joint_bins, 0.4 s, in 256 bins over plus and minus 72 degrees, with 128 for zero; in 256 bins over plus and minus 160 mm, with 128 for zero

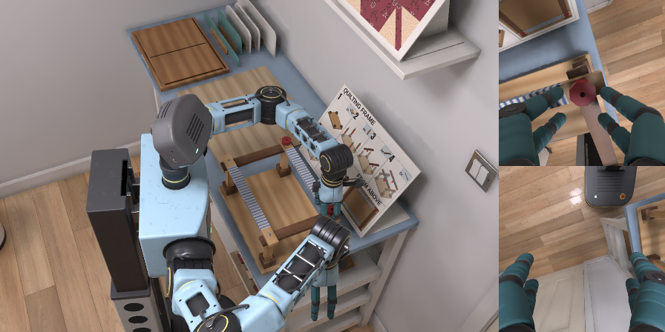R joints -12 125 34 123 128 -86 -44, 360 -251 1137, 0 0 -100, 0 100 0, 112, tips 19 -66 131, 19 66 131, -19 66 131, -19 -66 131. L joints 84 26 -78 96 85 -100 158, 461 58 1008, 0 0 -100, -3 -100 0, 42, tips 19 29 131, 19 -29 131, -19 -28 131, -19 29 131. Torso joints 712. Base. Camera 123 -807 2259, 8 64 -76, 99 -11 1

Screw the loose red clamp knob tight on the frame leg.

128 128 128 128 128 128 128 255 128 128 128 128 128 128 128 128 128 128 128 128 128 128 128 128 128 128 125 59 128 121 128 128 136 128 128 133 128 128 121 128 128 128 128 128
